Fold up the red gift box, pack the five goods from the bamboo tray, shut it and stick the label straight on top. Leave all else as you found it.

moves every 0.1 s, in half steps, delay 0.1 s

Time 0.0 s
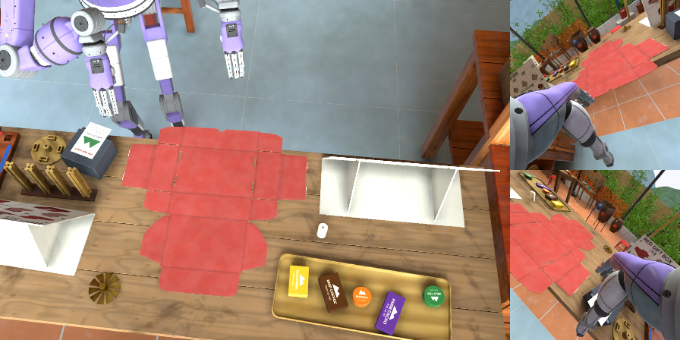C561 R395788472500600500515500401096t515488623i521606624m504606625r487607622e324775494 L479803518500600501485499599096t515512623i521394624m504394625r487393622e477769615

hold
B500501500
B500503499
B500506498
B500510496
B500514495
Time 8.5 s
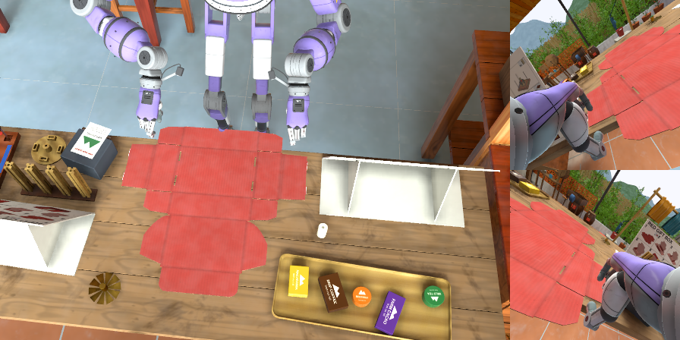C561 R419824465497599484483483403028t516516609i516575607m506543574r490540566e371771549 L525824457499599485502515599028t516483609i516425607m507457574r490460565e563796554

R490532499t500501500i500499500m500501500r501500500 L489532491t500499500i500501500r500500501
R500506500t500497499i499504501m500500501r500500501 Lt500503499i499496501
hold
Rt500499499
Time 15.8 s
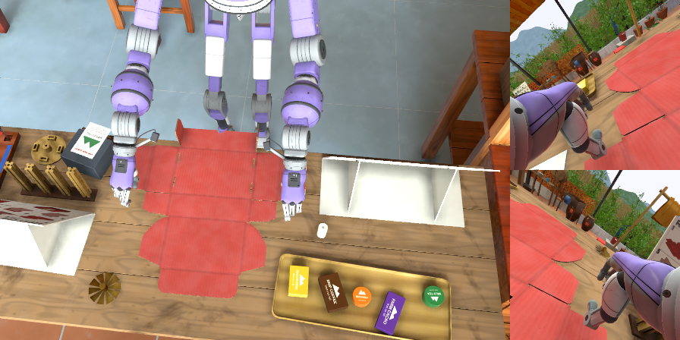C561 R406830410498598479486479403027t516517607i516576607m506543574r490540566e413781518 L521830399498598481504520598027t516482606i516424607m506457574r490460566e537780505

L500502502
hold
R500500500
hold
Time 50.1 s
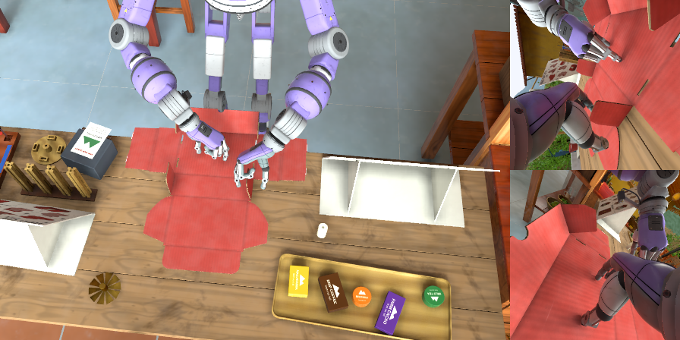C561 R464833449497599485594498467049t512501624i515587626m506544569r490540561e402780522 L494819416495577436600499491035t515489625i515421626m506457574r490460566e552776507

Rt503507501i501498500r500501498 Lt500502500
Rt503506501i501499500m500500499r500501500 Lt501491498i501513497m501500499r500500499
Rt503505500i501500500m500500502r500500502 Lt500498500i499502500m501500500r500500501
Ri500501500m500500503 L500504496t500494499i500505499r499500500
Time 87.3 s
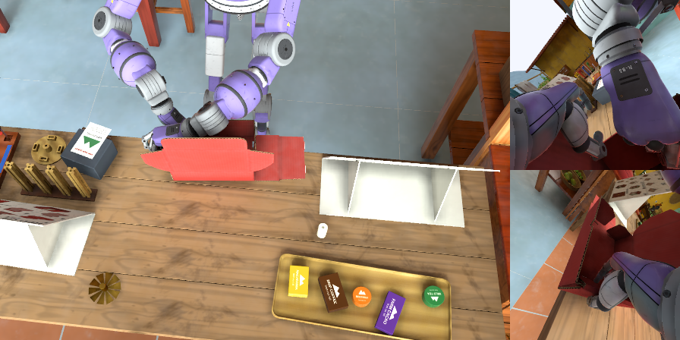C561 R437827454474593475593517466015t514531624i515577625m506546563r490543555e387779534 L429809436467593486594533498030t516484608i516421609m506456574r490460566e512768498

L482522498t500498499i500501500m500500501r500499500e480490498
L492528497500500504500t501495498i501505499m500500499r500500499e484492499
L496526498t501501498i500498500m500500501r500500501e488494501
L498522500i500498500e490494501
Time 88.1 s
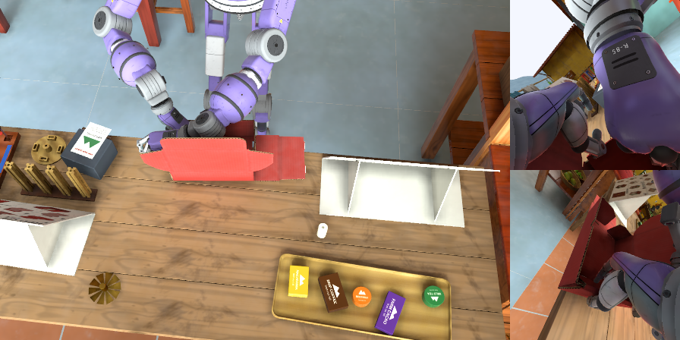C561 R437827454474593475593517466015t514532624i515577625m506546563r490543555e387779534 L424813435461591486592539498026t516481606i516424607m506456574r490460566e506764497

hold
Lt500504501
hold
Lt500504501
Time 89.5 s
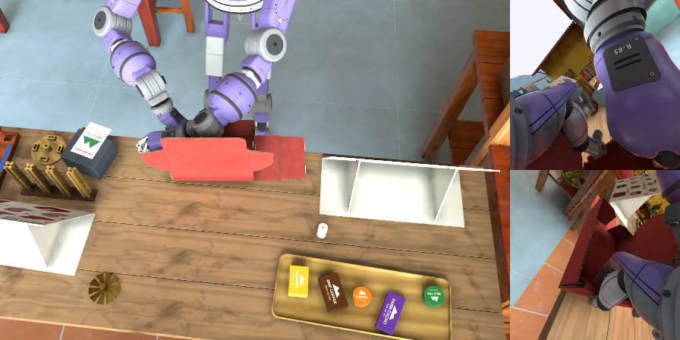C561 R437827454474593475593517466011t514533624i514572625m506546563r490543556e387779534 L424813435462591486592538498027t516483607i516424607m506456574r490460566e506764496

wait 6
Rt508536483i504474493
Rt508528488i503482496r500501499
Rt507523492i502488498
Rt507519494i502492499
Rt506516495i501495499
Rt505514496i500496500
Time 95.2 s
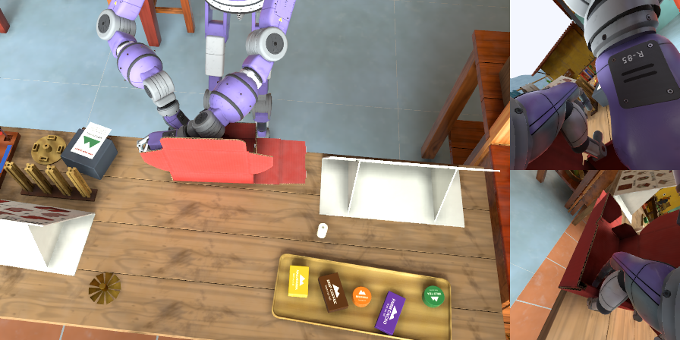C561 R438828454467591475590523464008t514530623i516562623m506544570r490542562e391780532 L424814435462592486593538498029t516484607i516424607m506456574r490460566e506763496

Rt505536483m500500497r500501498
Ri503483493m500500497r500501498 Lt502507498
Rm500500497r500500498
Rm500500497
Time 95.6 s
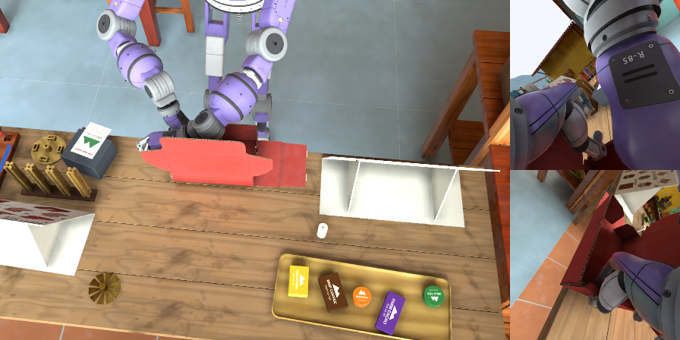C561 R438828454466591476590524464002t514534622i516558622m506544566r490545560e391780531 L424814435462592486593538498029t516484607i516424607m506456574r490460566e506763496

Rt505534484m500500497
Rm500500497r500499499
Rm500500498
hold
hold
Lt502507498
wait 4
R504508496504498504500
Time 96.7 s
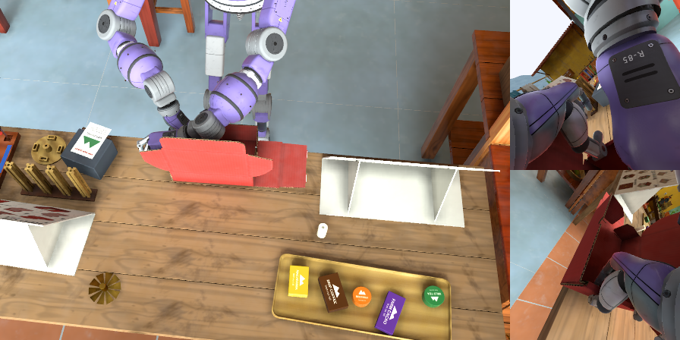C561 R438828454466591476590524464002t514534623i516558622m506545564r489545559e391780531 L424814435462592486593538498029t516484607i516424607m506456574r490460566e506763496

R505512493507494511500
R505512493507492515500
R505514493509492515500i503482492r500499499
R505516493509490515500
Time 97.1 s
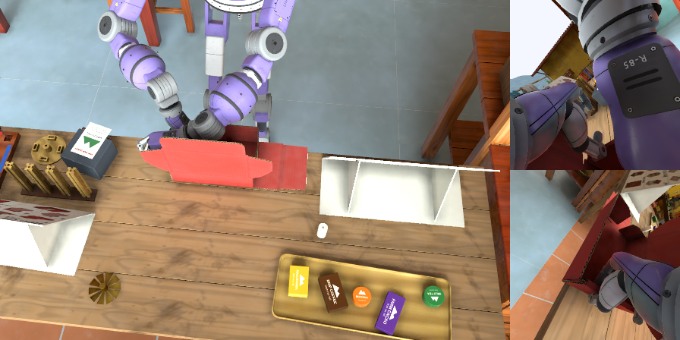C561 R438828454461589477590532469000t515536622i516558622m506545563r490544558e392779529 L424814435462591486593538497029t516485607i516424607m506456574r490460566e506763496

R505518493509492515500
R504518496507496511500t502529486r500500498
Rt503529486i504480490
hold
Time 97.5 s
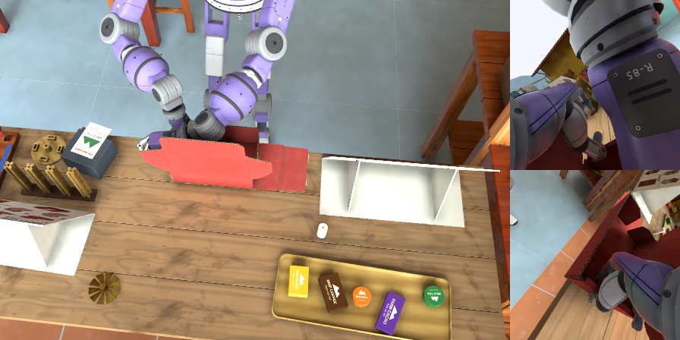C561 R438829453455587477589539475000t516537622i516558622m506545563r490544557e394778525 L424814435462591485593538497030t515485607i516424607m506456574r490460566e506763496

Lt503506498
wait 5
L508526501
L508522501
L508516501
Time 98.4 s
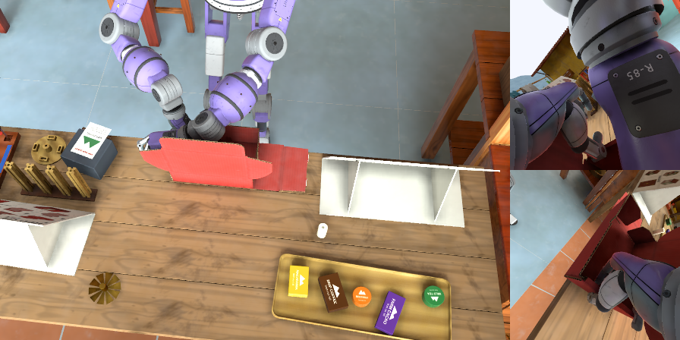C561 R438829453456587477589539475000t517537622i517558621m506545563r490544556e394778525 L424814435462592486593538497030t515485607i516424607m506456574r490460566e506763496

L508512501e518508500
Le516504499
L508512499
Lt503505498
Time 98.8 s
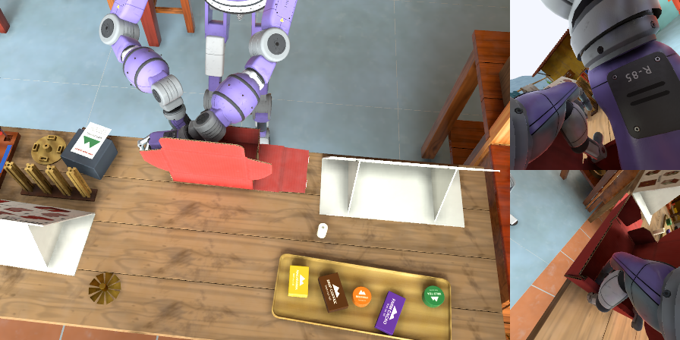C561 R438829453456587477589539476000t517537622i517557621m506545563r490544556e395778525 L425813435461591486592539497031t516486607i516424607m506456575r490460566e508763495

hold
L506518501
L506524501
L506530501
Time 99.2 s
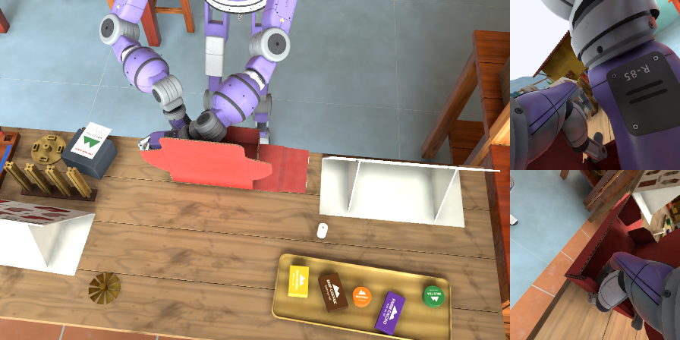C561 R438829453456587477589539476000t517537622i517558621m506545563r490544556e395778525 L425813435461591486592539497031t516486607i516424607m506456575r490460566e509763495

R502516498 L506538501e492504505
L506542501e490506505
L508546501e489512509
hold
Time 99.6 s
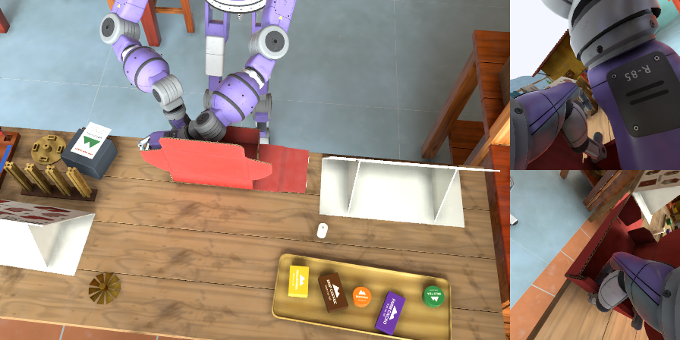C561 R438829453455587477589539475000t517537622i517558621m506545563r490544556e395778525 L425814435462591486592538497031t516486607i516424607m506456574r490460566e507761494

L506546503t503506499
hold
hold
hold
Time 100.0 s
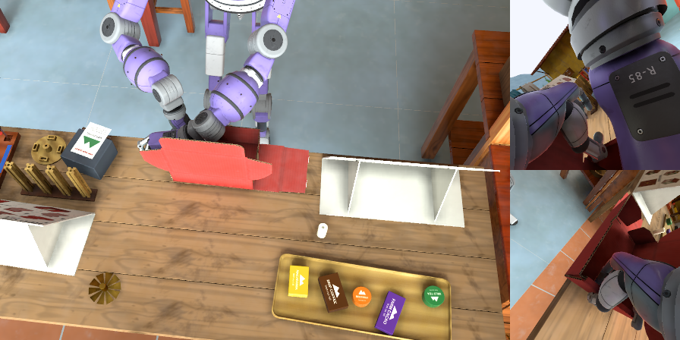C561 R438829453455587477589539475000t517537622i517558621m506545563r490544556e395778525 L425814435464592485593536498031t516486607i516424607m506456574r490460566e507760494

Rt502525489i503483493 L509546505
Rt501518493i501490497
Rt500514496i500494499
Rt500510497i499497500
Rt500508498i500499501
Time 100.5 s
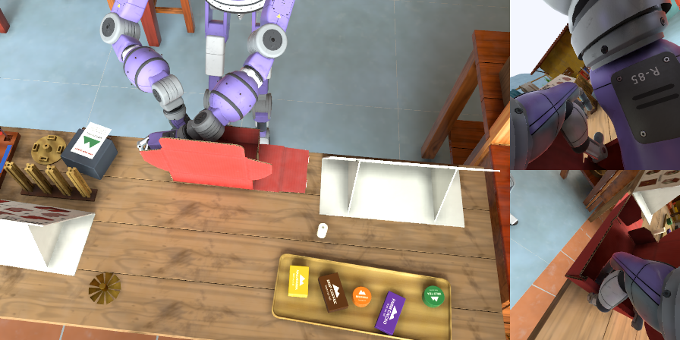C561 R438829453455587478589539475000t516536622i516559622m506545563r490544556e395778525 L425814435464592485593536498031t517487607i516424607m506456574r490460566e506760494

Rt501507499i500501501
Rt501505499i500501500
Rt501504500
R504510496502500504500t501503500
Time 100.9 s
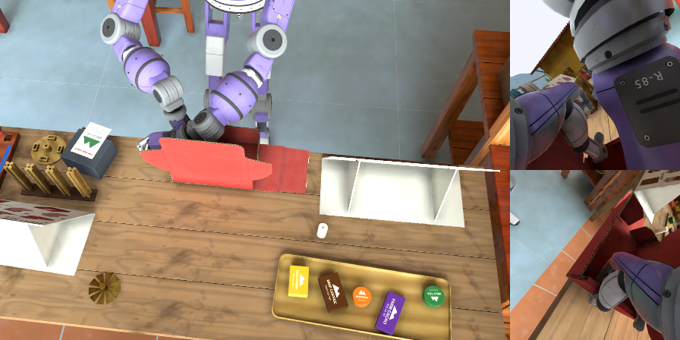C561 R438830453454586478588540476002t516536622i516562623m506545563r490544556e395778525 L425814435464592485593536498032t517487607i516424607m506456574r490460566e506760494

Rt501502500
Ri500500501
Lt501505499
Rt501507498i501497499m500500501r500499501
Rt502518493i502485494m500500502
Rt504529487i504474488m500500501
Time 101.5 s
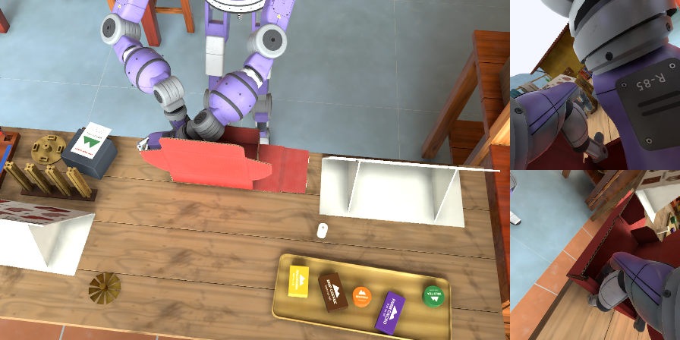C561 R438830454454586479588541476003t516536623i516562624m506545563r490543556e395778525 L424814435464592485593536498032t517487608i516424607m506456575r490460566e506760494

Ri505474488
R504508496t503527488i504473487m500500499
Rr500500499
Rt504527487
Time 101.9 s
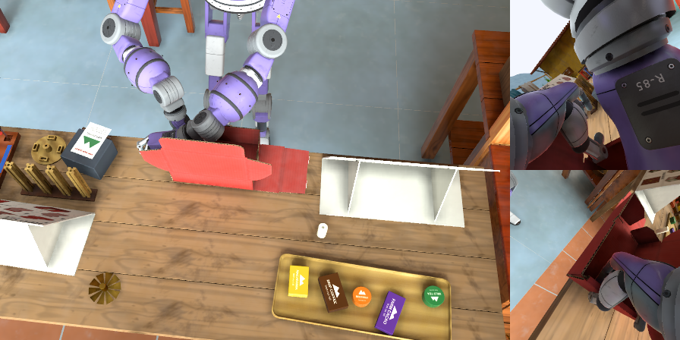C561 R438830453454586479588541476000t516539622i516560623m506545564r490543557e395778525 L424814435464592485593536498032t517487608i516424607m506456575r490460566e506760494

hold
hold
Lt501504499
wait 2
R504510498502502502500
R504514498502502500500
R504516498502500498500
R502516498502500498500 Lt500504499
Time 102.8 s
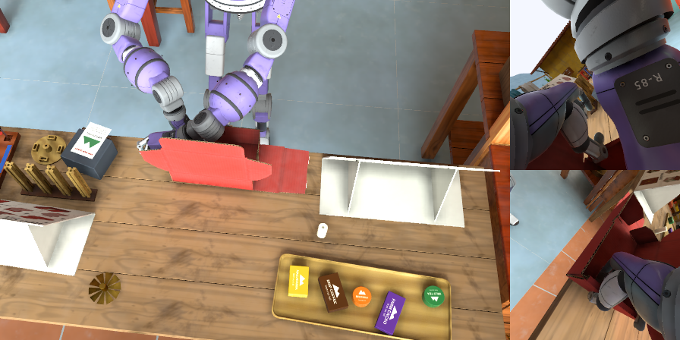C561 R438830453455587478588540475000t517539622i518560623m506545563r490543556e395778525 L424814435464592485593536498032t517487608i516424607m506456575r490460566e506760494

hold
R502516498
hold
hold
Rt503523490i502480490
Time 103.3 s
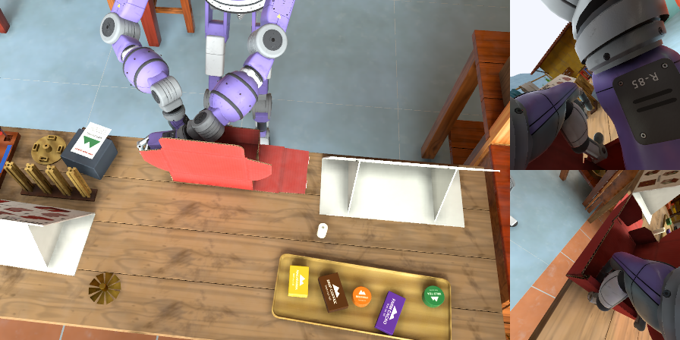C561 R438830453457587478589538476000t517539622i518559623m506545563r489543555e395778525 L424814435464592485593536498032t516487608i516424607m506456575r490460566e506760494

Rt503519492i502483492
Rt503517494i500485494
Rt502516494i497486494
Rt503515495i499487495
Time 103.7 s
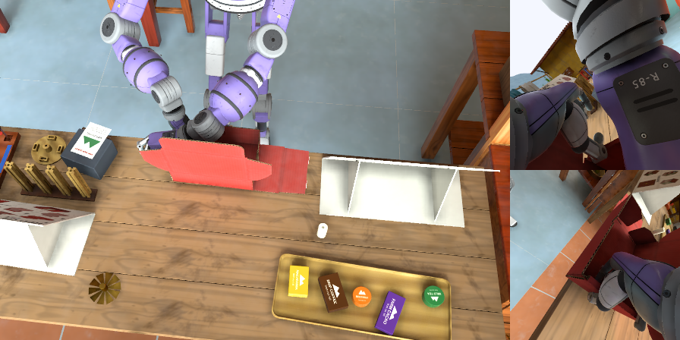C561 R438830453457588478589538476000t516537622i519559622m506545563r490543555e395779526 L424814435464592485593536498032t516487608i516424607m506456574r490460566e507760494

Rt504515495i500489496 Lt502505499
Rt505514495
Rt505514496i502490497
Rt505513496
hold
R499504494502500500500
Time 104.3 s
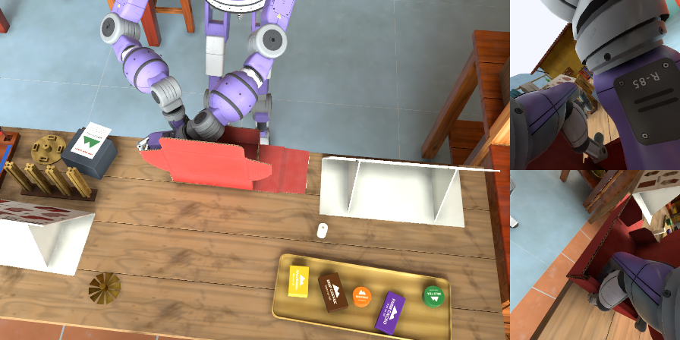C561 R439830454457588479589538476000t516537622i517559623m506545563r490543556e395778525 L424814435464592485593536498032t516487608i516424607m506456575r490460566e506760494

hold
hold
R499506494
Rt503511497i501491497
Rt501505499i500496499
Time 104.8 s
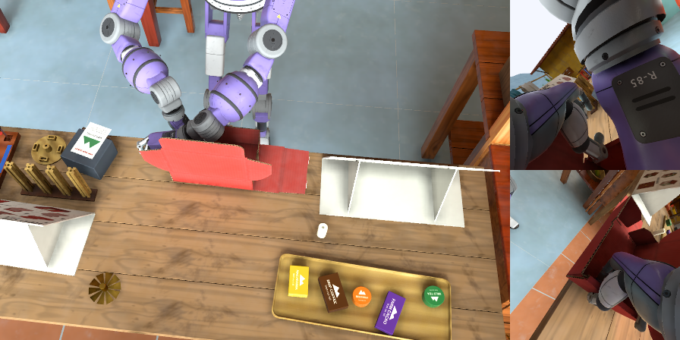C561 R439830453458588479590537477000t517537623i517559623m506545563r490543556e395778525 L424814435464592485593536498032t517487608i516424607m506456574r490460566e506760494

Rt500499500i500501500
Ri500501500
Rt500499500i500501500
Rt500498500i500502500 Lt501504499
Rt500497500i500503500
Ri500503500
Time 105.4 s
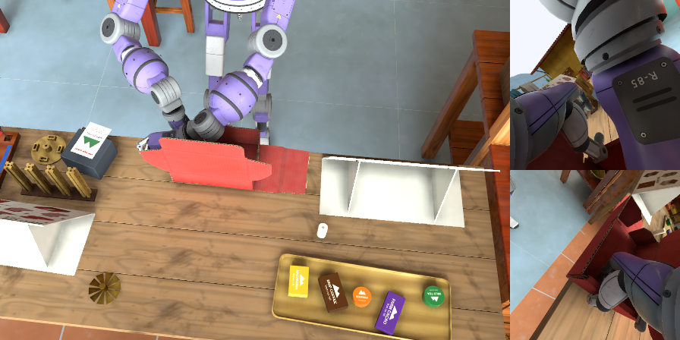C561 R439830453457588479590538477004t516534623i517562623m506545563r490543556e395778525 L424814435464592485593536498032t517487608i516424607m506456574r490460566e506760494

R497506494i500501500
R497506494500500500500t501499500i500498500
Ri500497500
hold
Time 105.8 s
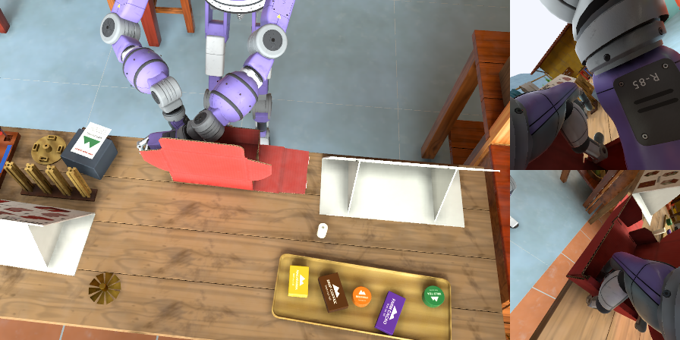C561 R439830453457588479589538476007t516532623i517563623m506545563r490543556e395778525 L424814435464592485593536498032t517487608i516424607m506456574r490460566e506760494

hold
Rt500501500
Ri500499500
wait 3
Ri500498499
hold
R497508494500502502500t500501499
R497508492
Ri501499500
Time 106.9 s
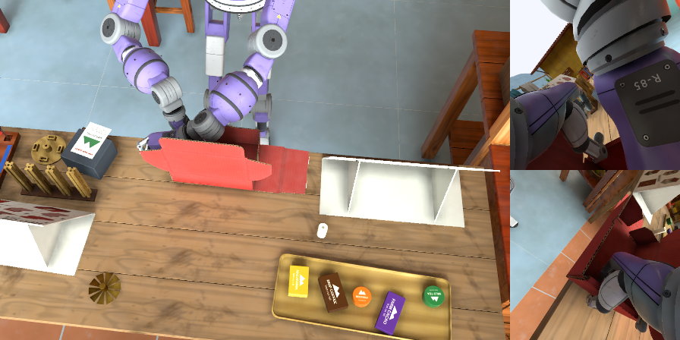C561 R439830453456587479589538476006t517532623i517561623m506545563r490543556e395779525 L424814435464592485593536498032t517487608i516424607m506456575r490460566e506760494

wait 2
Rt499490501i499507501m500499504r500499503
Rt498485502i498512502m500499507r500499505
Rt498485502i498514502m500499507r500499506
R497506494t499493501i499508501m500500506r501497505
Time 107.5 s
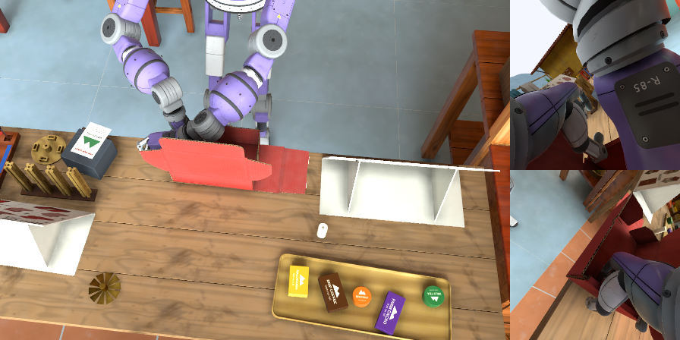C561 R438831453456587479589539475015t516525623i517567624m506544567r490542558e395779525 L424814435464592485593536498032t516487608i516424607m506456574r490460566e506760494

Rt500499501i499506501m500500504r501498506
Rt500501500i499507501m500500503r500498506
Ri499507501r500500505
Ri499508501r500500504
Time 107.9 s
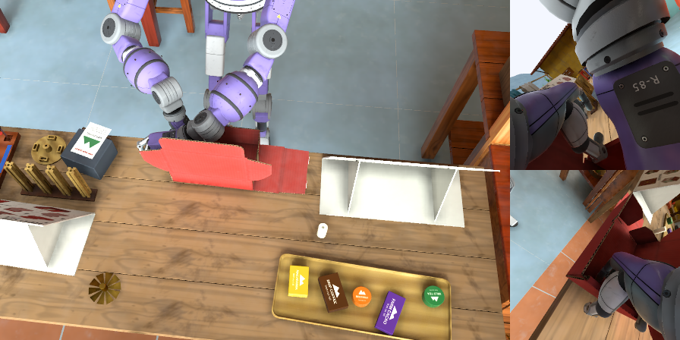C561 R438830453456587479589539475024t515518624i516571625m506543573r490540565e395778525 L424814435464592485593536498032t516487608i516424607m506456575r490460566e506760494

Ri499508501r500501502
Ri499509501
Rr500500499
Ri498510501r500500498
Rr500500498
Rt500502500i499502500r500500498 L510540505
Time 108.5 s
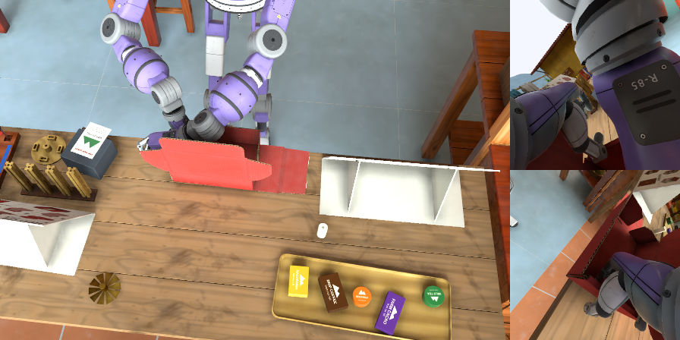C561 R438830453456587479589538475024t515519624i515572625m506543574r490540568e395778525 L424814435464592485593536498032t516487608i516424607m506456574r490460566e506760494

R500510496t501509499i501494499m500500499r500500497 L510530505
Rt501515497i502487497m500500497r500500497 L510522503
Rt501518496i502483496r500500497 L510516503e518514502
Rt499495501i499505501m500500502r500500501 L509512505t502506499e518510500
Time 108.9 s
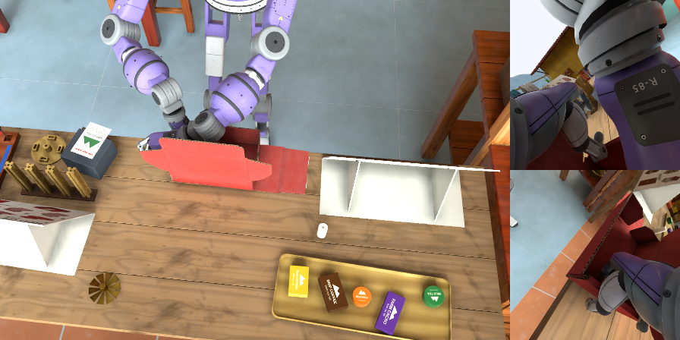C561 R438831453456588479589538476009t516529623i516564623m506543572r490541564e395779525 L425814435463592486593537498031t517486608i516424607m506456575r490460566e508761494

Rt499488503i499511503m500500502 L507508505e514508503
Rt499486503i499513503m500500502r500500503 L506504503e510506503
Rm500501501r500499502 L504500502e510504501
Rt500499500i499508501 L502500504e508504501
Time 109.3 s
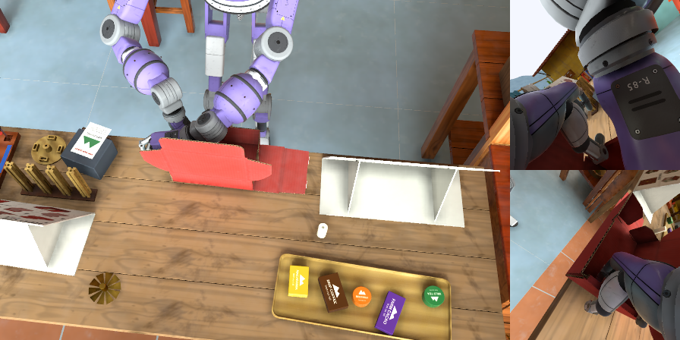C561 R438831453456587479589539476020t515520625i516568625m506543573r490541566e395779525 L426813435461591486592539497034t517489608i516424607m506456575r490460566e511761493

Rt501502500i499509501
Rt500503500 L500502502t499500499
Ri498509501 Lt498494498
Lt498493498
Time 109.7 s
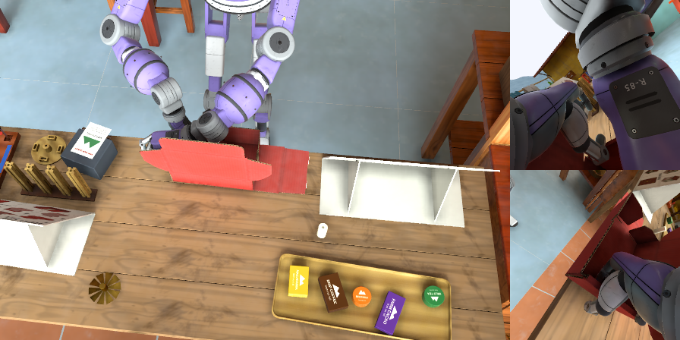C561 R438830453456587479589539475020t515521625i516569625m506544574r490540567e395778525 L426813435460591486592540497035t518490608i516424607m506456575r490460566e512761493

Ri498510501
Ri499510501r500500499
L500506500t500499500
Ri499511501
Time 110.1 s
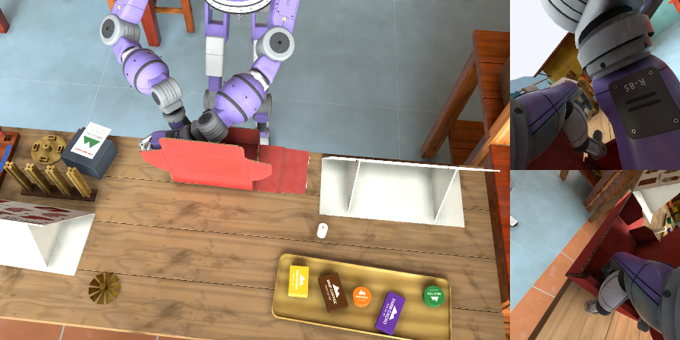C561 R438830453456587479589539476020t515522625i515570625m506544574r490540567e395778525 L426813435460591486592540497028t516483607i516424607m506456575r490460566e512761493

hold
hold
Rt500507500i500499501 L533480509500504500500
Ri500497501 L570460520500508500500
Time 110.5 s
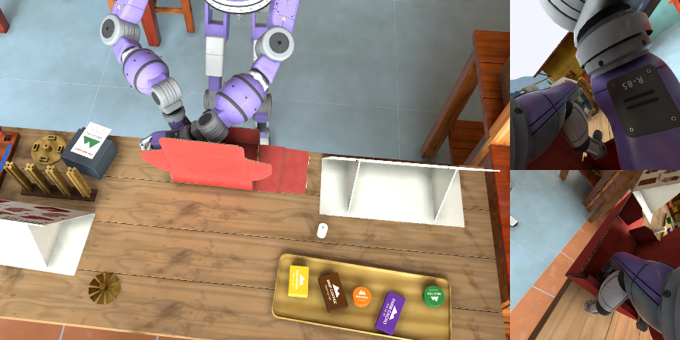C561 R438830453456587479589538476020t515522625i515570625m506544574r490540567e395778525 L426813436460591487592540497028t516483607i516424607m506456575r490460566e512761493

Rt500506499i500496500 L594462524500512500500
Rt500500499i500494500 L602472523502514500500e607494503
R500506500i500494500 L600482515e595494510
Rt500499500i500495500 L595488508504500500500e586494514
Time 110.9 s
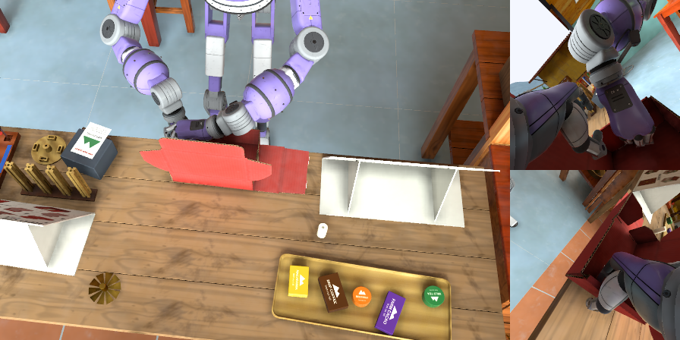C561 R438831453457588479589538476012t515527624i515564626m506544574r490540566e395779525 L446805440459591489591540490028t516483607i516424607m506456575r490460566e536761492

Rt500499501i500496500 L583494505506486499500e582492519
Rt501507499i501493498m500500499r500500499 L566496502508472497500e578488523
Rt502515496i503486495m500500497r500500497 L558500503508466497500e570484524
Rt502521493i503481492 L560500499508466497500e566478522
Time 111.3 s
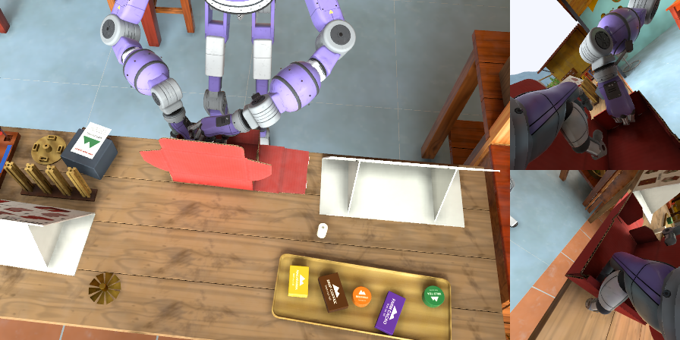C561 R438831453457588479589538476010t515528624i515562626m507544574r490540565e395779525 L463803441462592487592539505028t516483607i516424607m506456575r490460566e554759496

R500502502500500502500t501515495i503481492m500500497r500500497 L562502496508466497500e560472521
Rt500510498i503480492m500500497r500500497 L562506494506466497500e554468517
Rt500508498m500500497 L560504495506466497500
Rt500503500i502486495m500500497r500500497 L560506495508466495500
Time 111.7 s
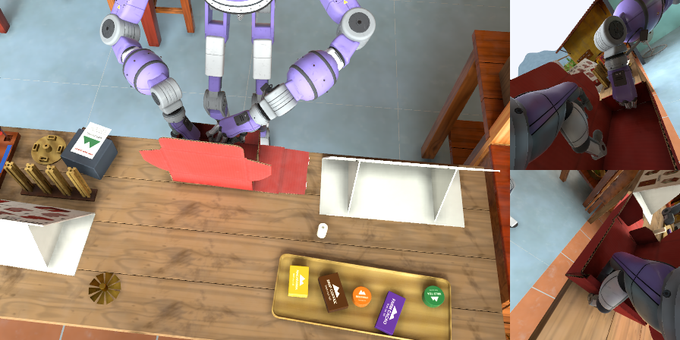C561 R439831453457588479589538476001t516536622i516559625m507544570r490540562e395779526 L477804440468593482588536531028t516483607i516424607m506456575r490460566e568753500

Rt500505499i502485495m500500497 L560504495508466495500
Rt500507499i503483494m500500497r500501497 L560506495508466497500
Rt501510497i504481492m500500497 L562508494508466497500
R498504498m500500497r500501497 L562508494508464497500
